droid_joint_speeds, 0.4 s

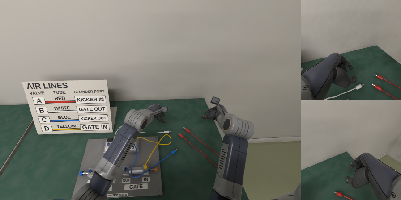R joints -12 6 33 113 5 -69 40, 502 -300 152, 44 37 -82, 64 -77 0, 14, tips 15 26 124, 15 67 126, 6 44 74, -10 40 66, -21 39 59. L joints -18 20 -14 89 7 -58 44, 515 -93 116, 3 -55 -83, -100 0 -3, 13, tips 15 -27 125, 15 -67 126, 7 -44 74, -10 -41 66, -21 -39 59. Torso joints 685. Base. Camera 113 -5 695, 68 -3 -74, -5 -100 0

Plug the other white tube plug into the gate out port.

[0.00, 0.00, 0.00, 0.00, 0.00, 0.00, 0.00, 0.85, 0.000, 0.000, 0.000, 0.000, 0.000, 0.000, 0.000, 0.000, 0.000, 0.000, 0.000, 0.000, 0.000, 0.000, 0.000, -0.10, -0.20, -0.01, -0.25, -0.12, 0.42, 0.25, 0.86, 0.000, 0.000, 0.000, 0.000, 0.000, 0.000, 0.000, 0.000, 0.000, 0.000, 0.000, 0.000, 0.000, 0.000, 0.000, 0.000, 0.000, 0.000, 0.000]
